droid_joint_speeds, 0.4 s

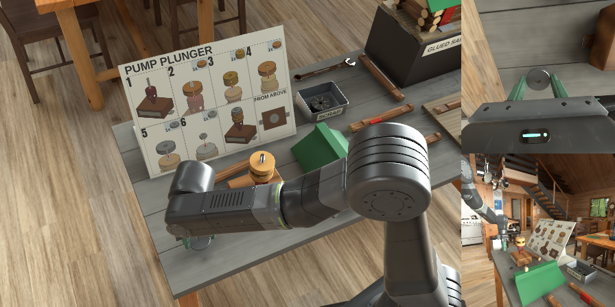R joints -45 33 86 0 61 55, 446 299 41, 0 0 -100, -16 -99 0, 49. Torso joints 355. Base. Camera 42 487 952, 50 -33 -80, -55 -83 1

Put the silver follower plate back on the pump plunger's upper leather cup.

[0.03, -0.28, -0.30, 0.00, 0.58, -0.03, 0.69, 0.000, 0.000, 0.000, 0.000]
